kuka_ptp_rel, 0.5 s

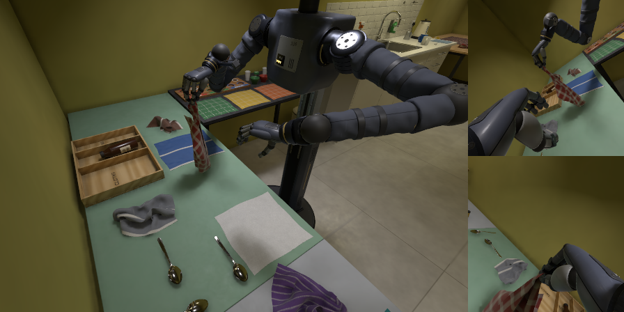R joints 31 25 -36 134 12 -86 35, 503 -74 364, 38 13 -92, 88 27 40, 0, tips 13 42 125, 20 51 126, 3 51 126, -12 47 122, -28 49 109. L joints 47 81 -63 116 134 -36 -71, 438 223 310, 18 -37 -91, -29 86 -41, 57, tips 15 -13 124, 20 -82 126, 4 -88 125, -13 -83 122, -27 -84 109. Torso joints 849. Base. Camera 820 684 732, -44 -66 -61, -84 54 2

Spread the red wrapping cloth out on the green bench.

R: PTP_REL {A1 2.74, A2 -1.61, A3 0.16, A4 1.40, A5 -0.84, A6 -0.16, A7 -0.44}
L: PTP_REL {A1 -18.82, A2 -0.30, A3 4.79, A4 2.36, A5 26.53, A6 15.46, A7 -31.58}
L: GRIP(55.3)
L: SET_thumb({thumb_x 0.0, thumb_y 7.5, thumb_z 0.1})
L: SET_index({index_x 1.0, index_y -3.9, index_z 0.1})
L: SET_middle({middle_x 0.0, middle_y 8.8, middle_z -0.4})
